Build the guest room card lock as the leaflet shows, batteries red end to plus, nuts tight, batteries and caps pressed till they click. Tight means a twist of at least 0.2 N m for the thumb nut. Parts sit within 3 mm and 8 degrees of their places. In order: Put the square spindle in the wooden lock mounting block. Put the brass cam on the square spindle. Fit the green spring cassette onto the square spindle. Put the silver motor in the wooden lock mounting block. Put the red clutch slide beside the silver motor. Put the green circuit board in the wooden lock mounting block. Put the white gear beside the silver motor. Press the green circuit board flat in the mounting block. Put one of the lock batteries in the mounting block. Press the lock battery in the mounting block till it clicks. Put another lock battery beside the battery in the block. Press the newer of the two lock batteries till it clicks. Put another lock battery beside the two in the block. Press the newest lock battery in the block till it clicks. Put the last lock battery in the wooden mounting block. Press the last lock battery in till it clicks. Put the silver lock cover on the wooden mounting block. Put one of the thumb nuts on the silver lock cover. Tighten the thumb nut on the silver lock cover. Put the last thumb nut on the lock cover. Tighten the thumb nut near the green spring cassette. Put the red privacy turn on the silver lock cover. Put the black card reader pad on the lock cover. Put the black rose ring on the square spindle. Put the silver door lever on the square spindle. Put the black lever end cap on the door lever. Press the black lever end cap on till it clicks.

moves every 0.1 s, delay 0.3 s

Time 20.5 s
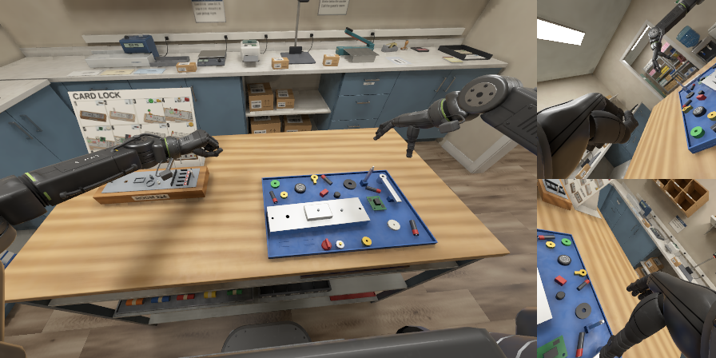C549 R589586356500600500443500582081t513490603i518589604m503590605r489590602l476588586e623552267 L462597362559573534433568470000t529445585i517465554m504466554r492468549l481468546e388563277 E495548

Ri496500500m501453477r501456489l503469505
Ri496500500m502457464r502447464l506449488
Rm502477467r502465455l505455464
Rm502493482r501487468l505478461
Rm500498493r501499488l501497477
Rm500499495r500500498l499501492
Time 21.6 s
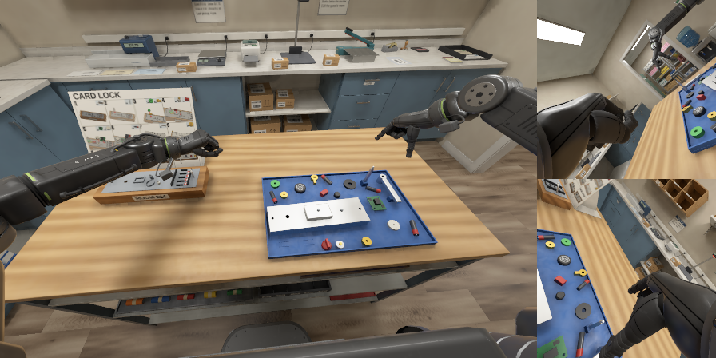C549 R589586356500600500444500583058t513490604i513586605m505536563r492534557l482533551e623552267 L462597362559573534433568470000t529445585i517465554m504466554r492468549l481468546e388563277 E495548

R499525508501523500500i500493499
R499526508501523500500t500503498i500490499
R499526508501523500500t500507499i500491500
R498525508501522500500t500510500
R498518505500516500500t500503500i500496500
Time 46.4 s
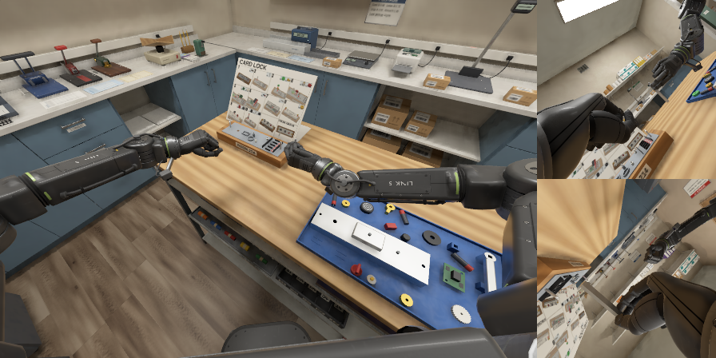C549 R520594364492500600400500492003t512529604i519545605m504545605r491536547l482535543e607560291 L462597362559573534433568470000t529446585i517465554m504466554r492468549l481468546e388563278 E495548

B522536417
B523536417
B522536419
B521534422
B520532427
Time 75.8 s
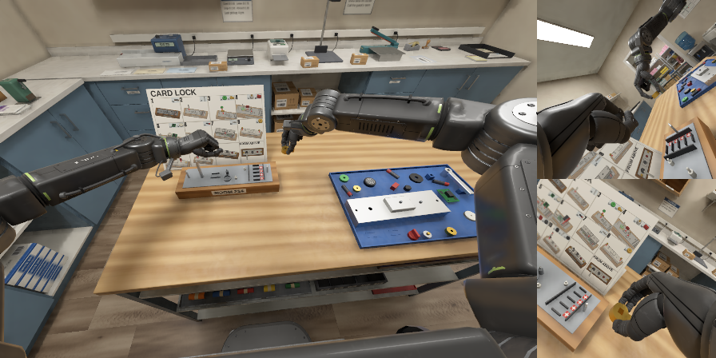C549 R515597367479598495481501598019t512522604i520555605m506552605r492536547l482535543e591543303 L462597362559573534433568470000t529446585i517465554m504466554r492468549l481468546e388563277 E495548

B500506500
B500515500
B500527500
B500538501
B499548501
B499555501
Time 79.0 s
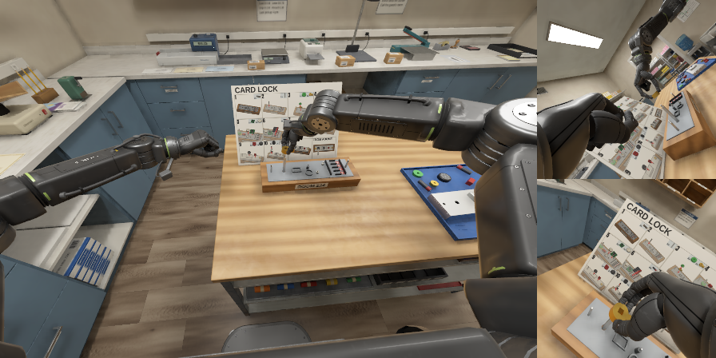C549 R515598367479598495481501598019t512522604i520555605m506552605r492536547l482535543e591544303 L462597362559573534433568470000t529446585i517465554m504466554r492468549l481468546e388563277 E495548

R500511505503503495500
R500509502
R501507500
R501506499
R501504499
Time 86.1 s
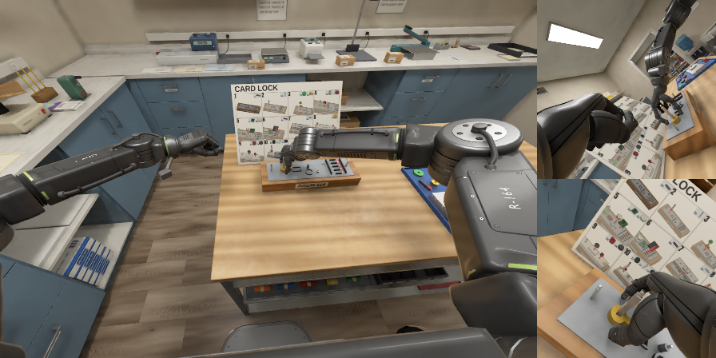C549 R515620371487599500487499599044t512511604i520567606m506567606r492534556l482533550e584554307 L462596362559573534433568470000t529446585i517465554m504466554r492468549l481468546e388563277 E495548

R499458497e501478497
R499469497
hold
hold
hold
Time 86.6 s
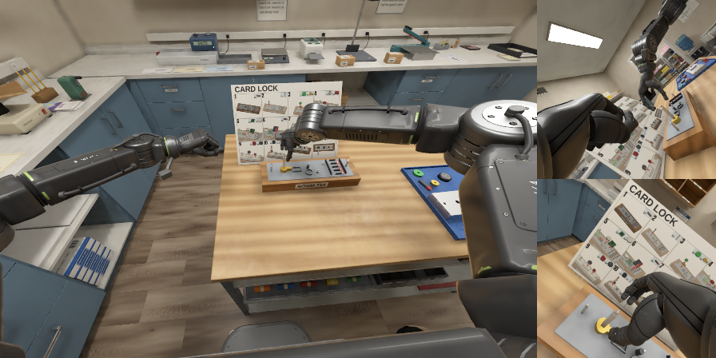C549 R515604370487599500487499599044t512511604i520567606m506567606r492534556l482533550e586546306 L462596362559573534433568470000t529446585i517465554m504466554r492468549l481468546e388563277 E495548

hold
B500499500
B500493500
B500481500
B501467500
B501455500
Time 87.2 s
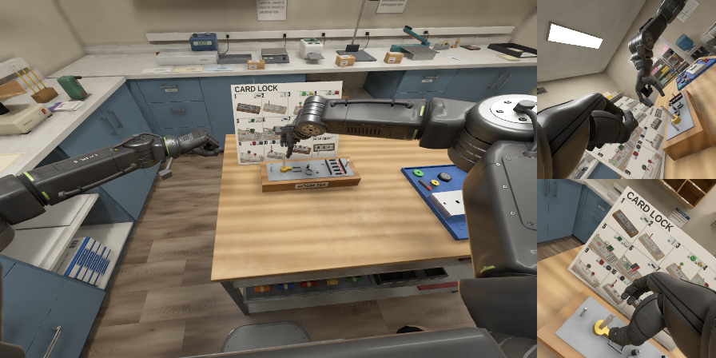C549 R515601370487599499487499599044t512511604i520567606m506567606r492534556l482533550e586543305 L462596362559573534433568470000t529446585i517465554m504466554r492468549l481468546e388563277 E495548

B501445500
B501439500
B501436500
B501437499
B501441499
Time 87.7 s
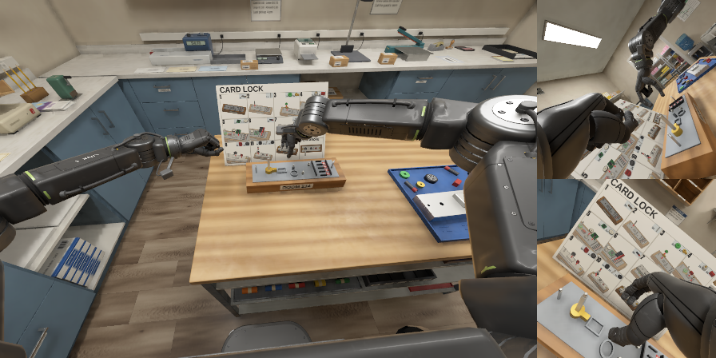C549 R516601370487599499487499599044t512511604i520567606m506567606r492534556l482533550e587544305 L463596362559573534433568470000t529446585i517465554m504466554r492468549l481468546e389563277 E495548

B501449500
B501459500
B501471500
B501485500
hold
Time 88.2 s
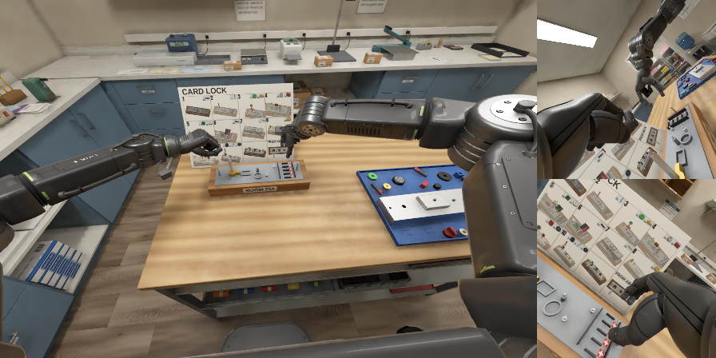C549 R515601370487599499487499599044t512511604i520567606m506567606r492534556l482533550e585543305 L462596362559573534433568470000t529446585i517465554m504466554r492468549l481468546e387563277 E495548

hold
hold
hold
hold
R519500498500506499500t500501500
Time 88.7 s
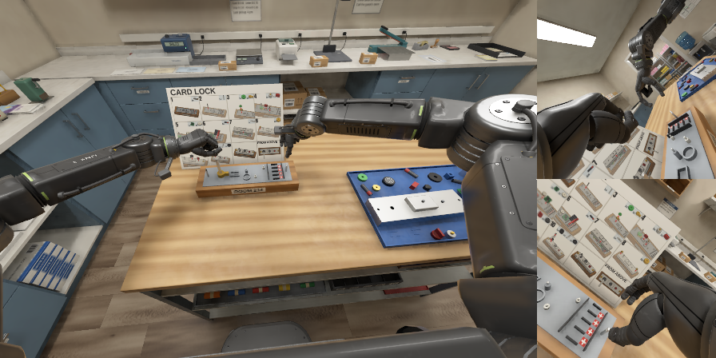C549 R514601370487599499487499599044t512511604i520567606m506567606r492534556l482533550e585543305 L461596362559573534433568470000t529446585i517465554m504466554r492468549l481468546e387563277 E495548

R533500496500511497500
R546501494499516495500
R551501493499517494500
R553502493499517494500e521497486
R554503494499518494500e520497486
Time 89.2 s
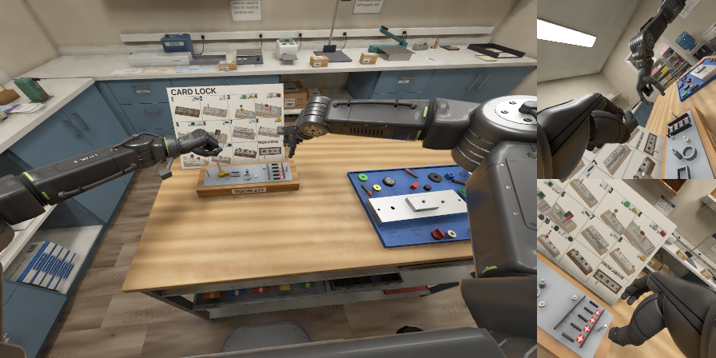C549 R519601370488599500492499600044t512511604i520567606m506567606r492534556l482533550e588543304 L462596362559573534433568470000t529446585i517465554m504466554r492468549l481468546e388563277 E495548

R555504495499518494500e519498486
R554505496499518495500e517500487
R554512498499517496500
R554519500499516498500
R553524500499516499500
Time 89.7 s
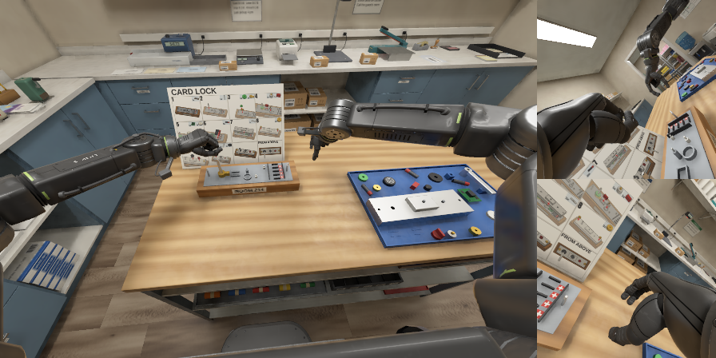C549 R540602368496600501516500599043t512511604i520567606m506567606r492534556l482533550e597543298 L462596362559573534433568470000t529446585i517465554m504466554r492468549l481468546e388563277 E495548

R553526500500516499500
R552526500500516499500e512511490
R553525502500516499500e510511492
R553526502500515500500e508510493
R554526502500515500500
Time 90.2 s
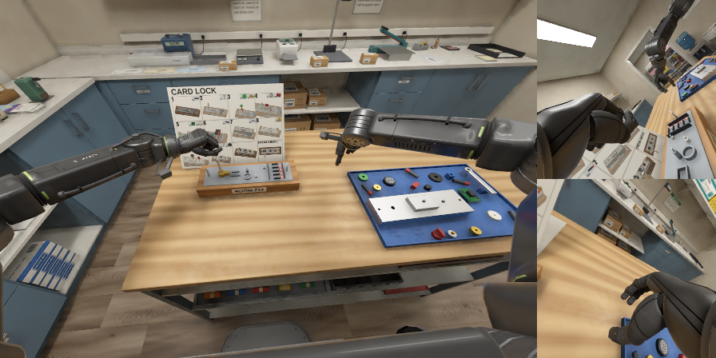C549 R562609368499600500538500593043t512511604i520567606m506567606r492534556l482533550e605546292 L462596362559573534433568470000t529446585i517465554m504466554r492468549l481468546e388563277 E495548

R554527502500515499500
R551525502501515499500
R536518501501511499500
R520510500
hold
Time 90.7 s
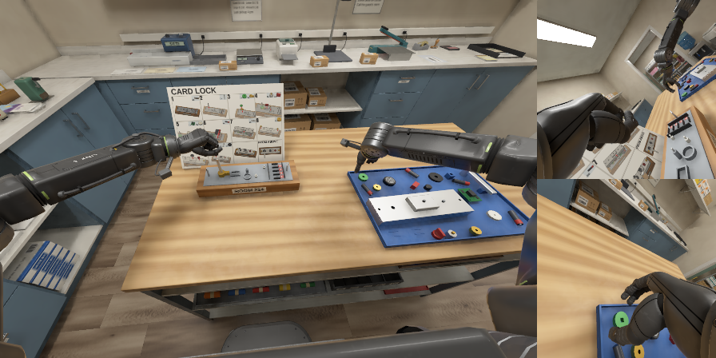C549 R584620369499600500557501582043t512511604i520567606m506567606r492534556l482533550e609550289 L462596362559573534433568470000t529446585i517465554m504466554r492468549l481468546e388563277 E495548

hold
R499499499500500500500
hold
hold
hold
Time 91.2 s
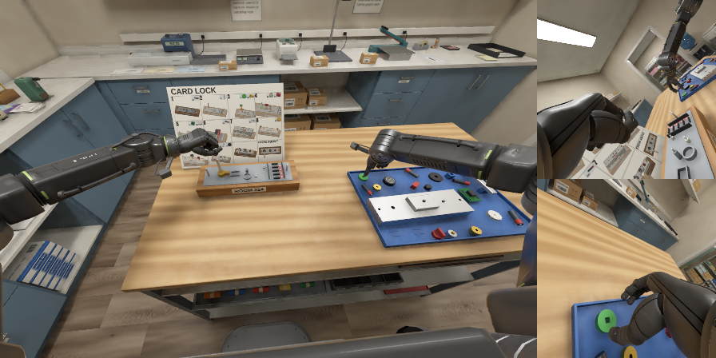C549 R593625370500600501565500576043t512511604i520567606m506567606r492534556l482533550e610553288 L462596362559573534433568470000t529446585i517465554m504466554r492468549l481468546e388563277 E495548

hold
hold
hold
R499498499
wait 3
R498504498
R496509497
R494513497
R494513497
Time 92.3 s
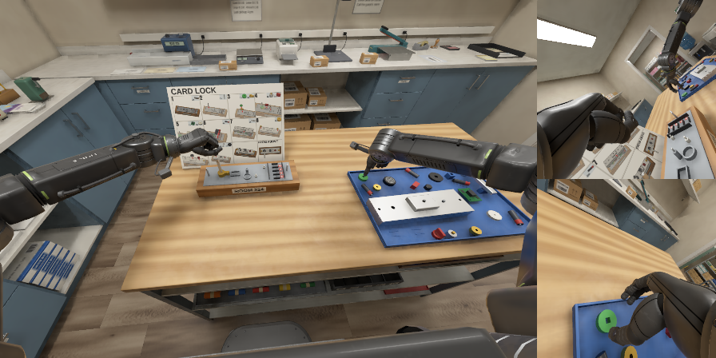C549 R593625370500600500564500576043t512511604i520567606m506567606r492534556l482533550e610553288 L462596362559573534433568470000t529446585i517465554m504466554r492468549l481468546e388563277 E495548

R495512498
R497511498
R498510498
R499509498
R499506499
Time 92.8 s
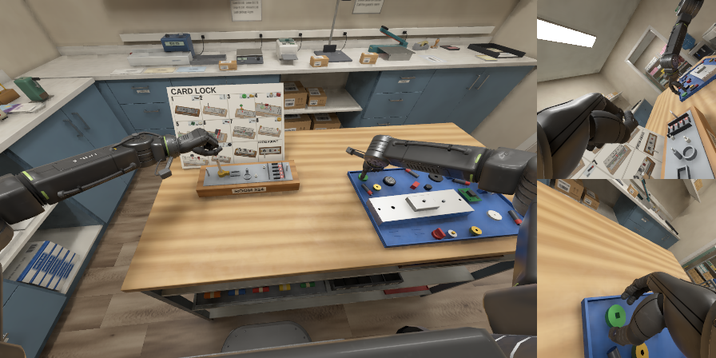C549 R591630369500600500564500576043t512511604i520567606m506567606r492534556l482533550e609555289 L462596362559573534433568470000t529446585i517465554m504466554r492468549l481468546e388563277 E495548

hold
Ri500502499
hold
hold
hold
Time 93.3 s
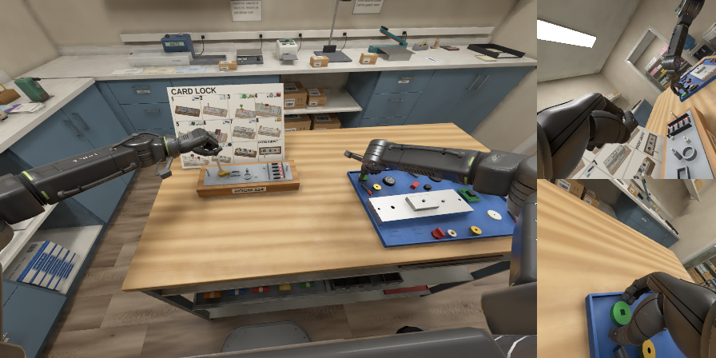C549 R590633369500600501565500576042t512511604i520566606m506567606r492534556l482533550e608556290 L462595362559573534433568470000t529446585i517465554m504466554r492468549l481468546e388563278 E495548

R501499499i501504501
R502499499
R503499500i502505501e498497502
R503500500
R503500500
R502500500i501506500
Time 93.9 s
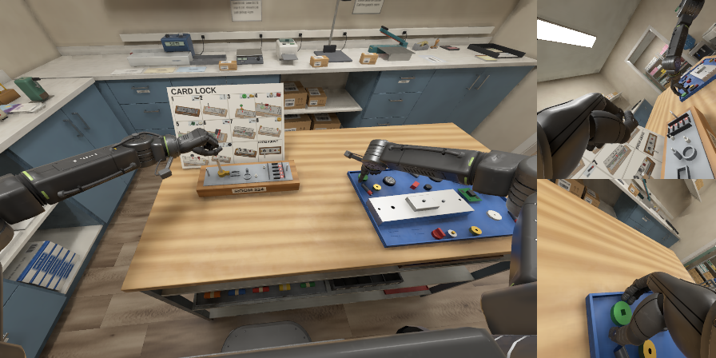C549 R591633369500600500565500576042t512512604i519565605m506567606r492534556l482533550e608556290 L462596362559573534433568470000t529446585i517465554m504466554r492468549l481468546e388563277 E495548

Ri501507500
hold
R500499500i501508500
hold
Rt500505500i500497500m499494500
Ri500496500
Rt500505500i500495500m500494500
Rt500504500i500495500m500494500
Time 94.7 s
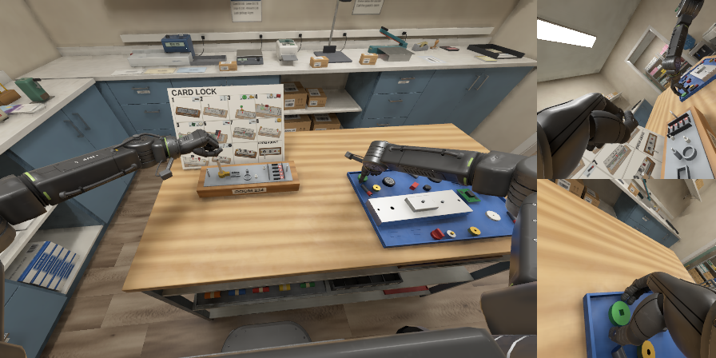C549 R591634369500600500565500576042t512512604i520565605m506567606r492534556l482533550e608557290 L462596362559573534433568470000t529446585i517465554m504466554r492468549l481468546e388563278 E495548

Rt500504500i500495500m500494500
Rt500499500i500495500m500497500
Rt500504499i500499500m500498499
Rt501510498i500498499m500497498r500500498l500500499
Rt501515497i499497499m500496498l501500498
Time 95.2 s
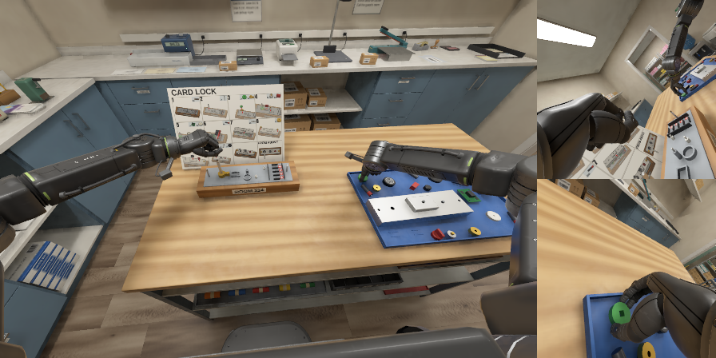C549 R591634370500600500564500576030t513516605i520559605m505559606r492534556l482533550e608556290 L462597362559573534433568470000t529446585i517465554m504466554r492468549l481468546e388563277 E495548

Rt501513498i499495499m500495498r500500497
Ri499493499m500493498l501501498
Rr500500498l500500498
Rr500500498l500500498
R500495499
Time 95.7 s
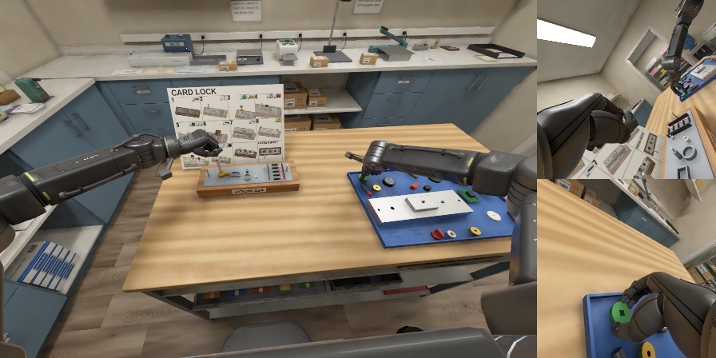C549 R591634370500600500564500576028t513518604i520559605m505559605r492534554l482533548e608556290 L462597362559573534433568470000t529446585i517465554m504466554r492468549l481468546e388563277 E495548

R500492499t500513497i499494498m500494498r500500498l500500498
R500488499
R499488499r500500498l500501498
R499490499
hold
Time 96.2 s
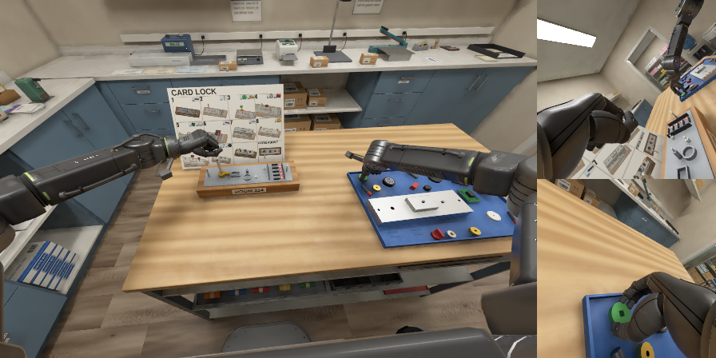C549 R591633370500600500564500576028t513518605i520558606m505558605r492534551l482533546e608556290 L462597362559573534433568470000t529446585i517465554m504466554r492468549l481468546e388563277 E495548

Rr500501499l500501499
hold
hold
R497487499r499501499
R493475499
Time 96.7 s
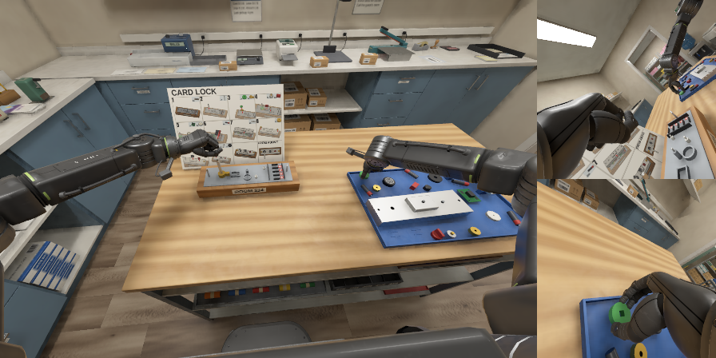C549 R591630370500600500564500576028t513518604i520558605m505558605r492535548l482535543e609555289 L462597362559573534433568470000t529446585i517465554m504466554r492468549l481468546e388563277 E495548

R490465499
R486462499500499500500
R480470498500493500500e498486501
R472478498499486500500e498489501
R466485497500480500500e497492503
R464487498500477500500
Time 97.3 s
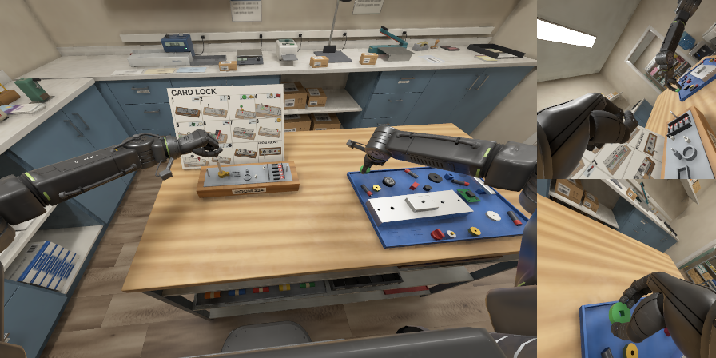C549 R589621370500600501564500576028t512518604i520558605m505558605r491535547l482535543e609552288 L462596362559573534433568470000t529446585i517465554m504466554r492468549l481468546e388563277 E495548

R463488497500476500500
R464488497500476500500
R463488496500477500500
R462488496500477501500
R462489497500477501500
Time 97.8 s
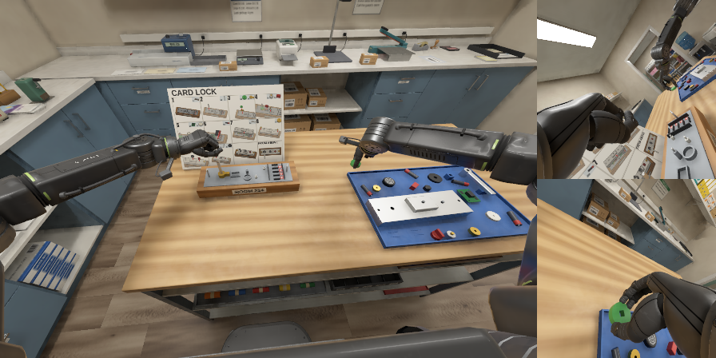C549 R576614369500600500543500590028t512518604i520558605m505558605r491535547l482535543e609549288 L462597362559573534433568470000t529446585i517465554m504466554r492468549l481468546e388563277 E495548

R462490498500476501500e491494508
R462490498500476500500
R463491498500477500500
R463490497500477500500
R464490497500477501500
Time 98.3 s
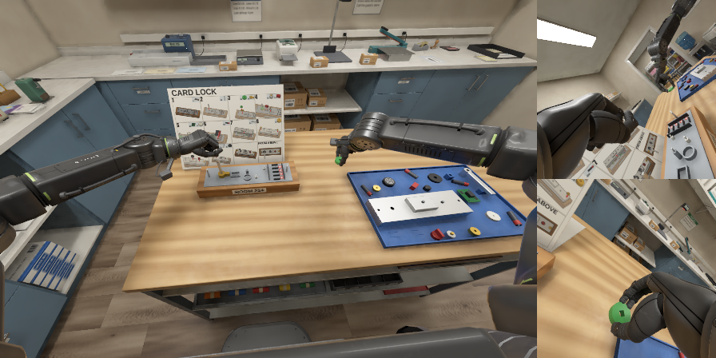C549 R561610368500600500512500599028t512518604i520558605m505558605r491535547l482535543e608547290 L462597362559573534433568470000t529446585i517465554m504466554r492468549l481468546e388563277 E495548

R464490498500476501500
R464489499500476501500
R463490499500476500500e484495513
R463490497500477500500e483495513
R463490497500477500500e483496513
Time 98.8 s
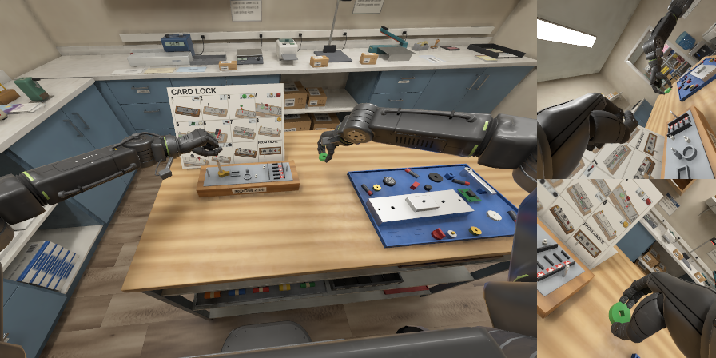C549 R546606368500600500479500598028t512518604i520558605m505558605r491535547l482535543e604544293 L462596362559573534433568470000t529446585i517465554m504466554r492468549l481468546e388563277 E495548

R463490497500477501500e482499513
R463490498500477501500
R464491498500477501500
R467491498501479501500
R472492498501482501500
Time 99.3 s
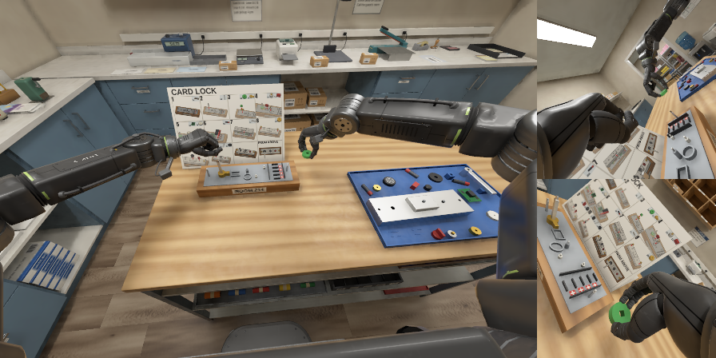C549 R531602368500600499448501585028t512518604i520558605m505558605r491535547l482535543e598543298 L462596362559573534433568470000t529446585i517465554m504466554r492468549l481468546e388563277 E495548

R478493498501486500500
R483495499500490500500
R488496499500493500500
R492497499500495500500
R496498498
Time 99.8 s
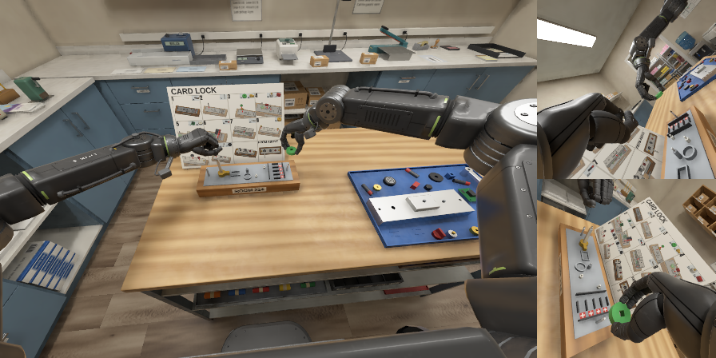C549 R519598367500600500428500569028t512518604i520558605m505558605r491535547l482535543e591544303 L462596362559573534433568470000t529446585i517465554m504466554r492468549l481468546e388563277 E495548

hold
hold
hold
hold
hold
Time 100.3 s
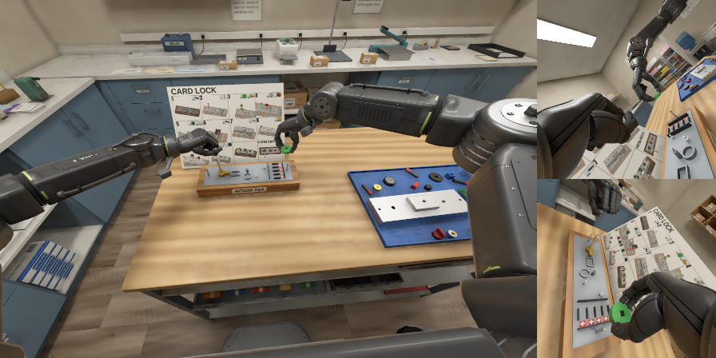C549 R514597367500600500422500562028t512518604i520558605m505558605r491535547l482535543e588544304 L462596362559573534433568470000t529446585i517465554m504466554r492468549l481468546e388563277 E495548

hold
R501500499
Rt502513497r500501499
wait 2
R501499498 B500501500
B500507500
B500518500
B499531500
B499543500
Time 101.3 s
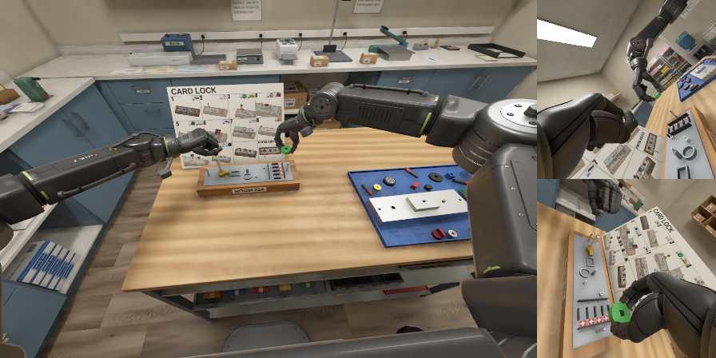C549 R515597367500600500422500562028t514518604i520559605m505558605r491536547l482535543e588544304 L462596362559573534433568470000t529446585i517465554m504466554r492468549l481468546e388563277 E495548

Rt500512498 B499553499
B499559499
B499562499
B499561500
B499557500
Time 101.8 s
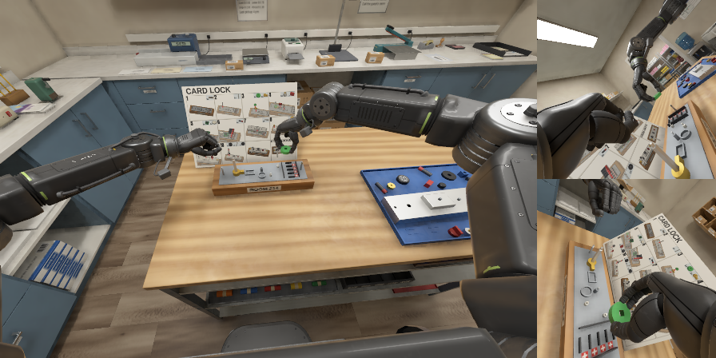C549 R514597367500600500422500562028t514518604i520559605m505558605r491536547l482535543e587544304 L461595362559573534433568470000t529446585i517465554m504466554r492468549l481468546e387563277 E495548

B499549500
B500540499
B500528499
B500514500
Rt499513497m500495499
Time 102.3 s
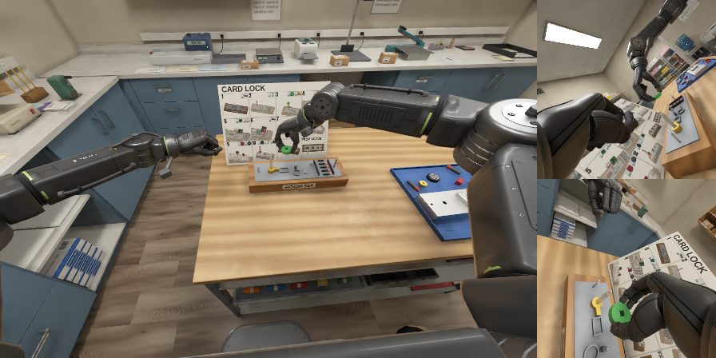C549 R515597367500600500422501562028t513518605i520558605m505558605r491536547l482535543e590544304 L462596362560573534433568470000t529446585i517465554m504466554r492468549l481468546e389563277 E495548

hold
hold
hold
R497499499500500500500
hold
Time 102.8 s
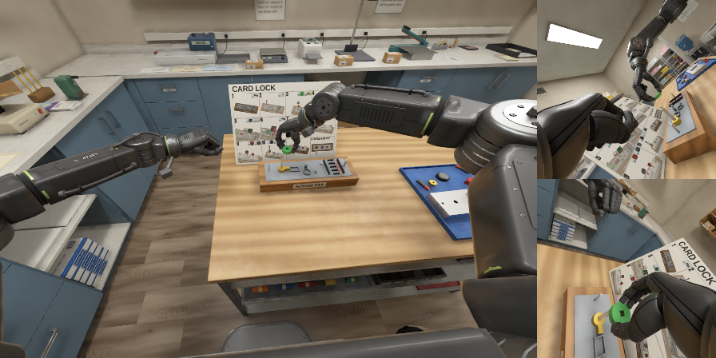C549 R515597367500600500422500562028t512518605i520558605m505559606r491536547l482535543e589544304 L463595362559573534433568470000t529446585i517465554m504466554r492468549l481468546e388562277 E495548

hold
Rt502512497m499494498
hold
hold
hold
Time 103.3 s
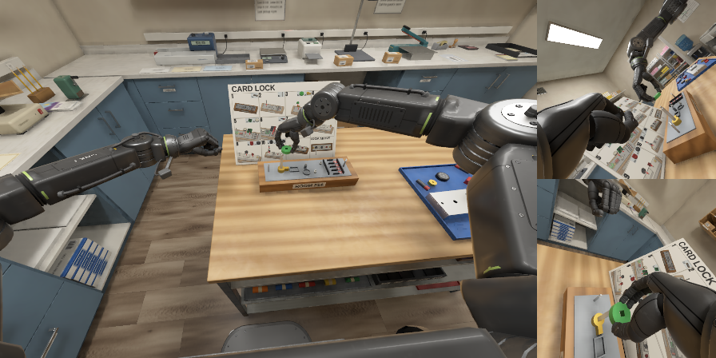C549 R515597367500600500422500562028t512518604i520558605m506559606r491536547l482535543e589544304 L462596362559573534433568470000t529446585i517465554m504466554r492468549l481468546e388563277 E495548

R497502500
R495504502500499500500
R493506503500498500500
R492505504
R492505504501498501500
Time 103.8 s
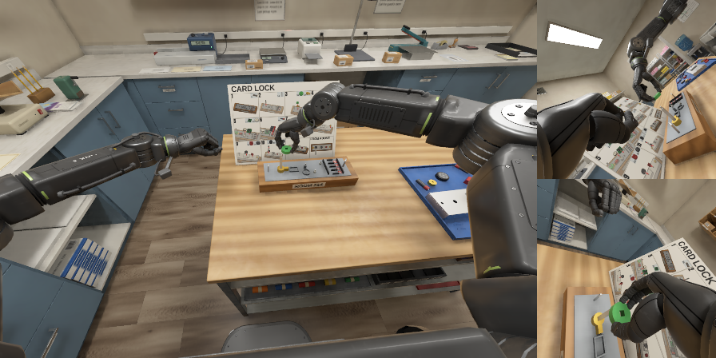C549 R515598368500600500422500562028t513518604i520559605m505558606r491536547l482535543e589545304 L462596362559573534433568470000t529446585i517465554m504466554r492468549l481468546e388563277 E495548

R493505503
R496506502
R498506500
R500507500
R500507499
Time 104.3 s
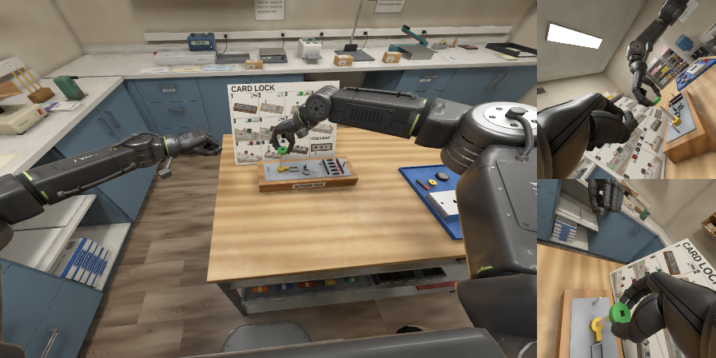C549 R512600369499600500420500560028t513518604i520559605m505558606r491536547l482535543e585547306 L462596362559573534433568470000t529446585i517465554m504466554r492468549l481468546e388563277 E495548

R501505499
hold
hold
hold
R500501499500499500500
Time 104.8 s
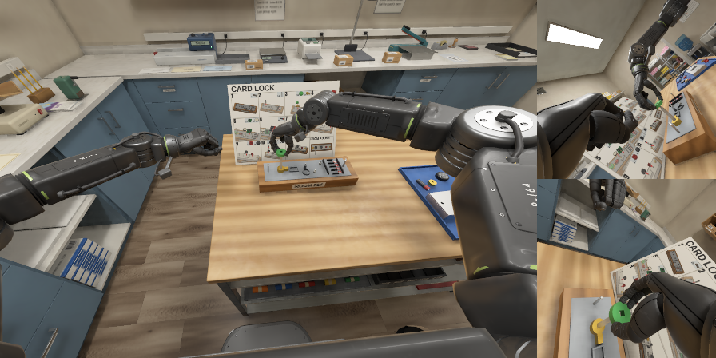C549 R511603370499600500420499560028t513518604i520559605m505558606r491536547l482535543e585548306 L462596362559573534433568470000t529446585i517465554m504466554r492468549l481468546e388563277 E495548

R500502499
R500503499
R501503499
R501503499
R501503499
R500504499
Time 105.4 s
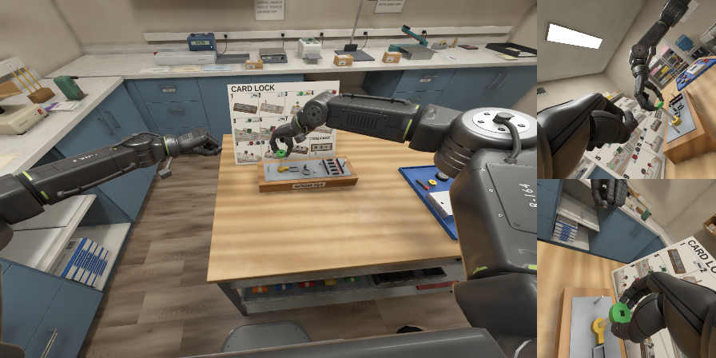C549 R511604370499600500420499559028t513518604i520559605m505558606r491536547l482535543e585549307 L462596362559573534433568470000t529446585i517465554m504466554r492468549l481468546e388563277 E495548

R500504499
R499504499
R500504498
R500504498
R501505498
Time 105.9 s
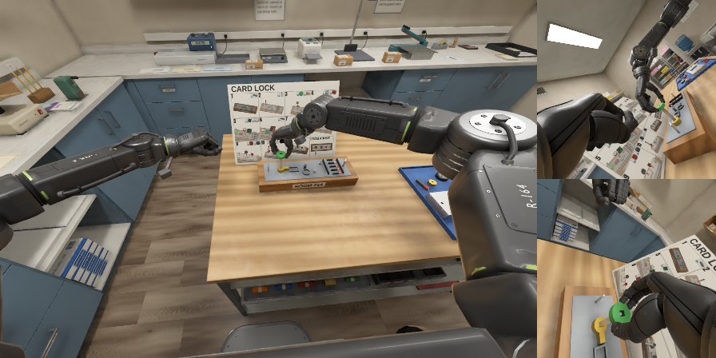C549 R511606370499600500419499559028t513518604i520559605m505558606r491536547l482535543e584550307 L462596362559573534433568470000t529446585i517465554m504466554r492468549l481468546e388563277 E495548

Rt500512497m501494498
hold
hold
hold
hold
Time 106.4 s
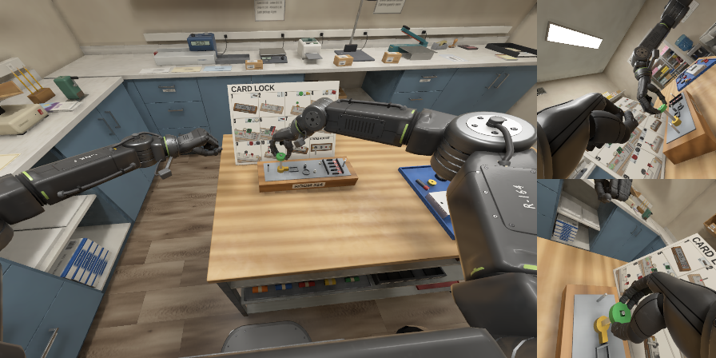C549 R511607370499600500419499559028t512518604i520558605m505558605r491536547l482535543e584551307 L462596362559573534433568470000t529446585i517465554m504466554r492468549l481468546e388563277 E495548

hold
R500504499
R501508499
R501512498
R501513497
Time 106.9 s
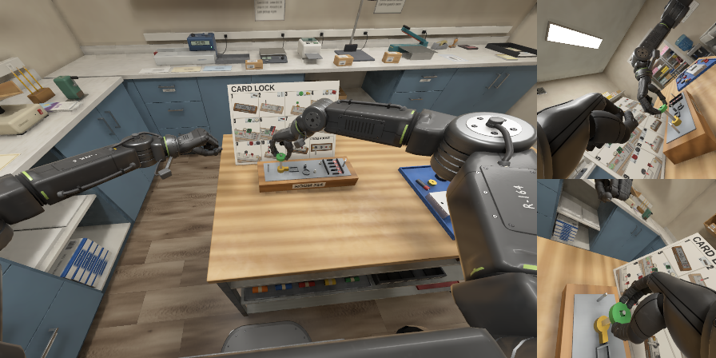C549 R511608370499600500419499559028t512518604i520558605m506558605r491536547l482535543e584551307 L462596362559573534433568470000t529446585i517465554m504466554r492468549l481468546e388563277 E495548

R502513497
R502512498500500499500
R502512499e496504502
R502512499e496504502
R502513499e496505502
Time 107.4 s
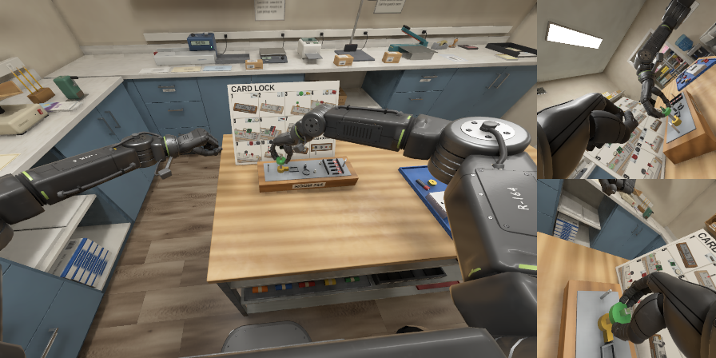C549 R511612370499600500419499559028t512518604i520558605m506558605r491536547l482535543e584553307 L462596362559573534433568470000t529446585i517465554m504466554r492468549l481468546e388563277 E495548

R502512499t502513498
R501508499
hold
hold
hold
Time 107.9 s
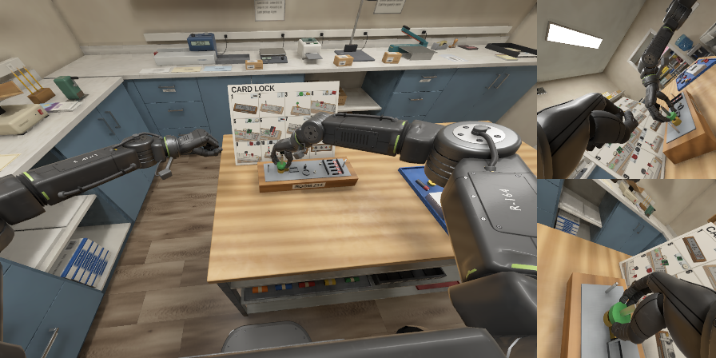C549 R512618370500600500419500559028t512518604i520558605m506558605r491536547l482535543e584555307 L462596362559573534433568470000t529446585i517465554m504466554r492468549l481468546e388563277 E495548

Rt500509498i499496499m500496499
Rt500503500i500499500m500498500
Rt500499500i500501500m500501500
Rt500499500i500501500m500501500
Rt500498500i500502500m500502500
Rt500498500i500502500m500503500
